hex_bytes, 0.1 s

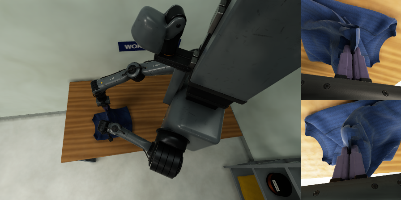R -276 1095 450, 5 98 -20, 97 0 25, 6. L -232 1095 286, -5 98 20, -97 0 -25, 5. Base. Camera 1271, 7 89 44, 100 -8 0

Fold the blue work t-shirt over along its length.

7F88317FF806805805F898027D5800800800800F93828810800
